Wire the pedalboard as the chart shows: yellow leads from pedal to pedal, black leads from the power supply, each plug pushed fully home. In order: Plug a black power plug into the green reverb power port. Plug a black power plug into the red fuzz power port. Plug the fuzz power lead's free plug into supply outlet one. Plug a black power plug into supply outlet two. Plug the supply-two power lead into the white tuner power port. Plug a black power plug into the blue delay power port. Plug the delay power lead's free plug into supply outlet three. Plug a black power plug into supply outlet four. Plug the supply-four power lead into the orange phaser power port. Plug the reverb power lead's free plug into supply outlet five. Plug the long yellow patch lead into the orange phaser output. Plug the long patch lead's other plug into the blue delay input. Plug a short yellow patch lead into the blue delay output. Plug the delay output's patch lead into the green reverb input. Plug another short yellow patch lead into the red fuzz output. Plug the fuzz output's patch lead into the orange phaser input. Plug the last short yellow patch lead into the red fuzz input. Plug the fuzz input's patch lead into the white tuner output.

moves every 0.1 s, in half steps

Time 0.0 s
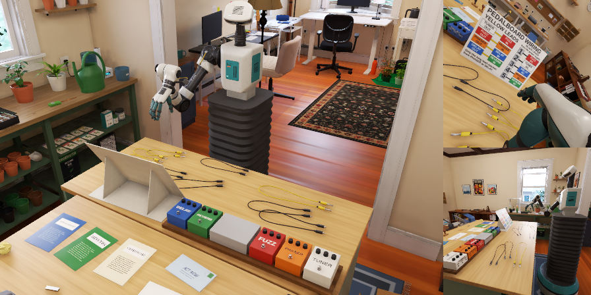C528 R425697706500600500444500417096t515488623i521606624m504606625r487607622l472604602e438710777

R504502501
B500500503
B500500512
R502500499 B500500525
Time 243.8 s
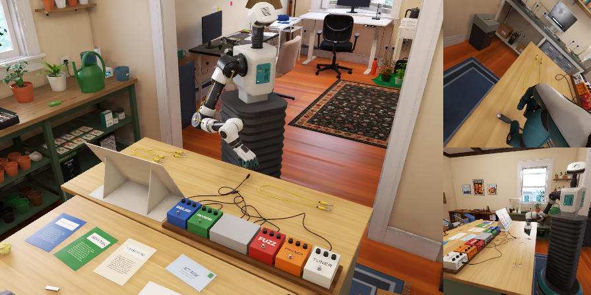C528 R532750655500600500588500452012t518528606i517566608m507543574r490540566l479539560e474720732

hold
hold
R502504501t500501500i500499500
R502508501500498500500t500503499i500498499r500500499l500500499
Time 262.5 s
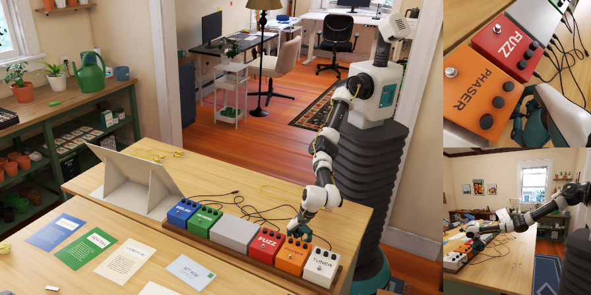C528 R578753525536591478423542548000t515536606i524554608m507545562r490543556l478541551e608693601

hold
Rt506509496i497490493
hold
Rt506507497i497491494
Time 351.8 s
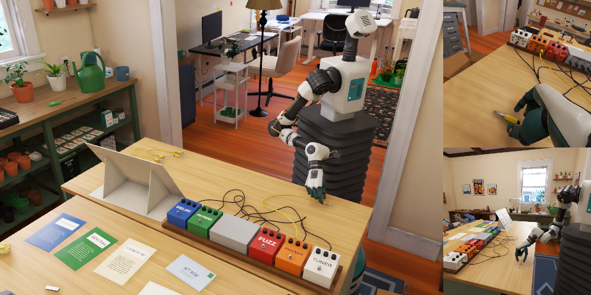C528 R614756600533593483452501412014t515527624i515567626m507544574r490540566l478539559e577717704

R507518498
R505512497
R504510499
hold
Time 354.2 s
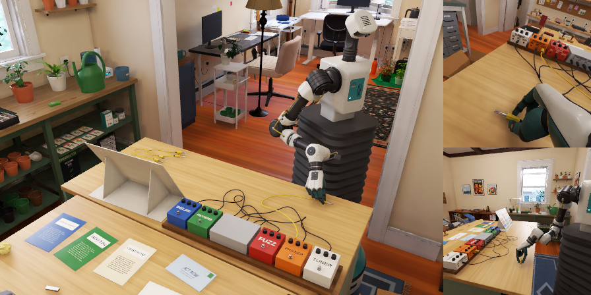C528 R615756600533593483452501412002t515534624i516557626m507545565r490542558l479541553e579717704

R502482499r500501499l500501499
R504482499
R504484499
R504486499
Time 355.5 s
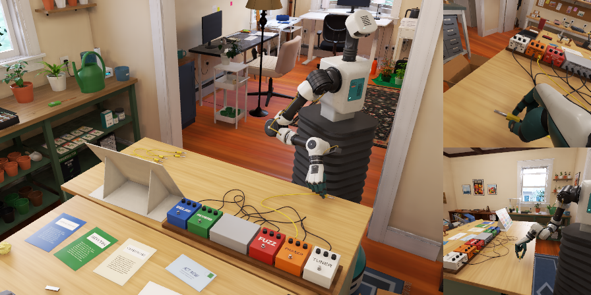C528 R614748599533593483452501412003t515533624i516557626m507545564r490542557l478542552e572715699

R480448471500506500500
R471454466500514500500
R463466464500524500500
R457478462502530501500
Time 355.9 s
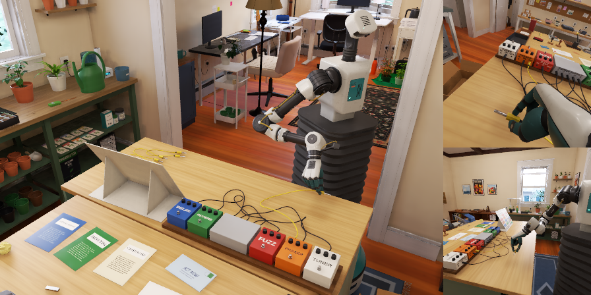C528 R606738591532593480443501418003t515533624i516557626m507545564r490542557l478542552e555703685

R455490461502534501500
R455494461502536501500
R455494461502536501500
R455492461502536501500
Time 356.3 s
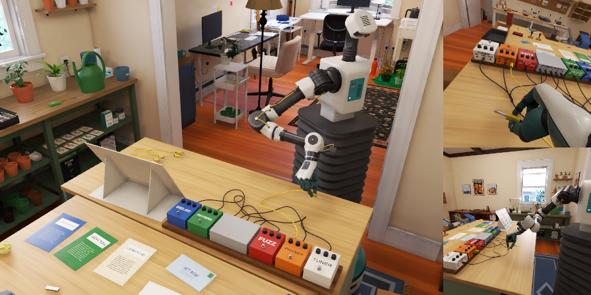C528 R597736585527593475427503432003t515533624i516557626m507545564r490542557l478542552e548694673

R455492461500536500500
R455494461500536500500
R453494461502536501500
R455494461502536501500
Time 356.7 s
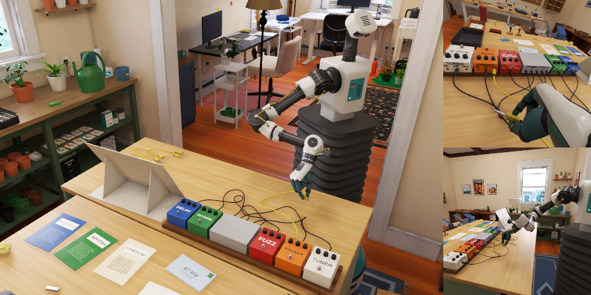C528 R587734577520593469413503451003t515533624i516557626m507545564r490542557l478542552e545689664

R461494463502534501500
R468496467502528501500
R478498477502520501500
R485500487499514502500
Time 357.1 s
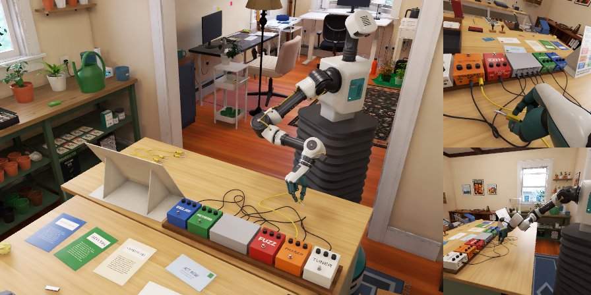C528 R579733570514593467405504470003t515534624i516557626m507545564r490542557l478542552e549693660

R495500494
hold
hold
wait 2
B498498500
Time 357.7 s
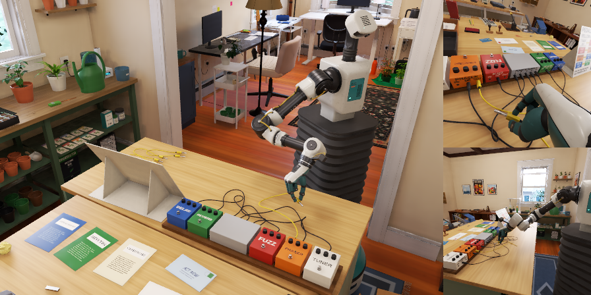C528 R578732570513593466404503472003t515534624i516557626m507545564r490542557l478542552e550694660

B494496500
B489492500
B485489500
B480486500
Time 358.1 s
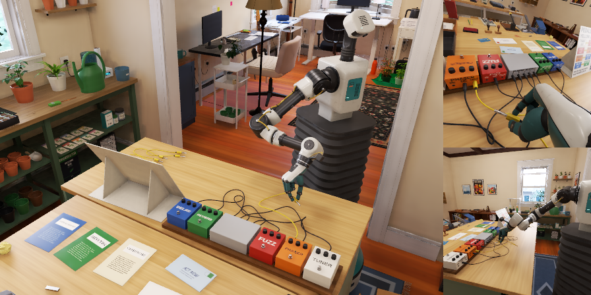C528 R576732571513593467404503472003t515534624i516557626m507545564r490542557l478542552e546694662

B476483500
B473480500
R504502501 B470478500
B467476500
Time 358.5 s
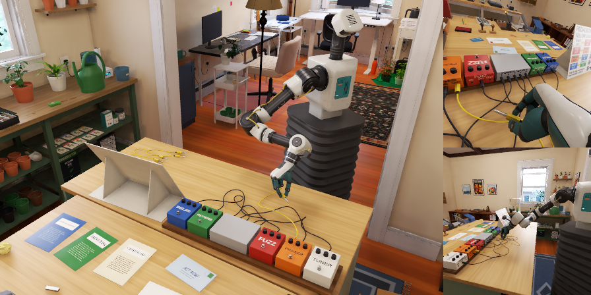C528 R563732579513593466404503472003t515534624i516557626m507545564r490542557l478542552e535694668

B464474500
B463473500
B462472501
B461471501
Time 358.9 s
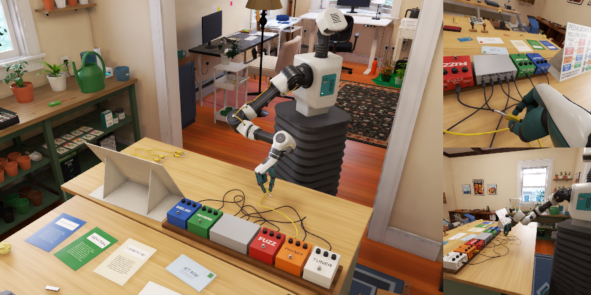C528 R546732588513593466404503472003t515534624i516557626m507545564r490542557l478542552e519694677

B461472500
B460472500
B462472500
B463473500
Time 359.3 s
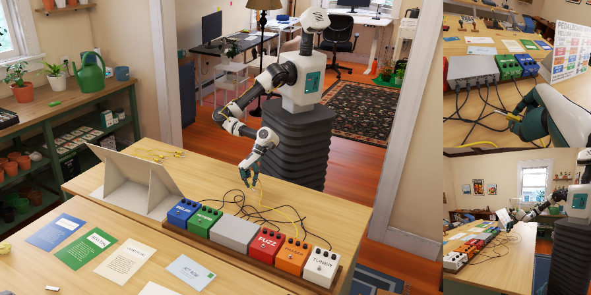C528 R531732596513593466404503472003t515534624i516557626m507545564r490542557l478542552e502694687

B465475500
B468476500
B471478500
B474481500
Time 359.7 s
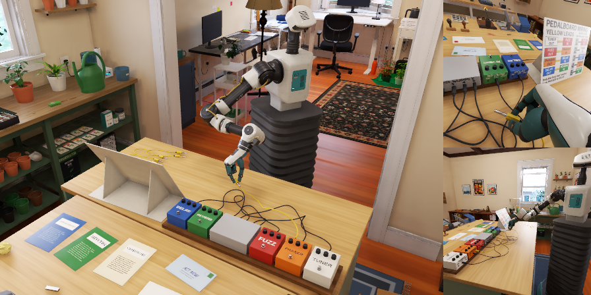C528 R515732605513593466404503472003t515534624i516557626m507545564r490542557l478542552e487695695

B477484500
B482487500
B486490500
B491493500
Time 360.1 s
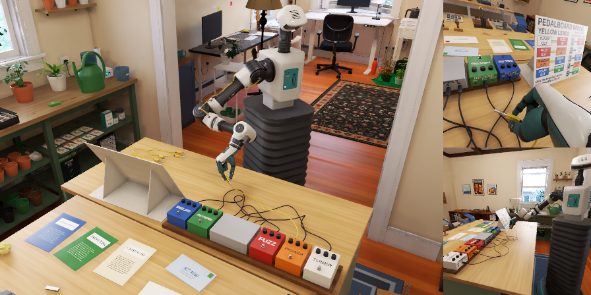C528 R506732610513593466404503472003t515534624i516557626m507545564r490542557l478542552e479695700

B495496500
hold
hold
hold
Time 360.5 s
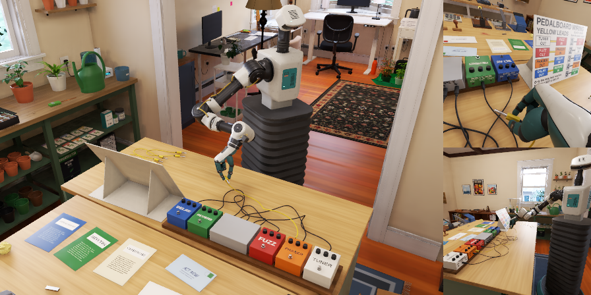C528 R505732611513593466404503472003t515534624i516557626m507545564r490542557l478542552e477695700

hold
hold
hold
R501504496500504500500
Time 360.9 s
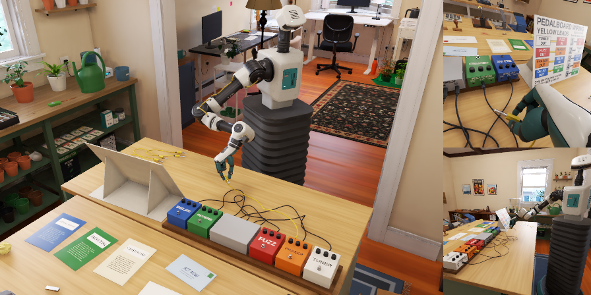C528 R505732611513593466404503472003t515534624i516557626m507545564r490542557l478542552e477694700

R498508493500508500500
R491514487500516500500
R484518483500522500500
R477522479500530500500
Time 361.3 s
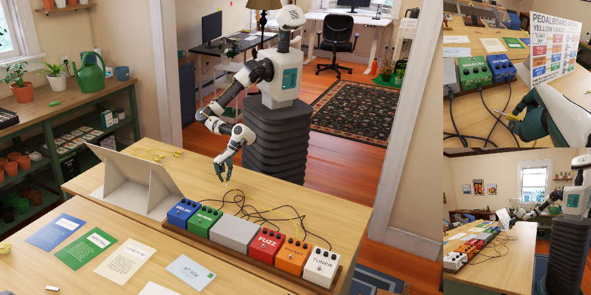C528 R503734609511593466402504479003t515534624i516557626m507545564r490542557l478542552e483701700

R474526475502534501500
R473528473502536501500
R473528473499536502500
R472526475499536502500
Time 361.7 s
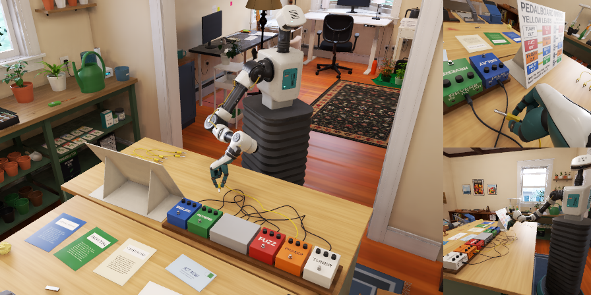C528 R496739603502594465400504505003t515534624i516557626m507545564r490542557l478542552e495709694

R472526475500536500500
R470526474500536500500
R470526474500536500500
R471526472500534500500
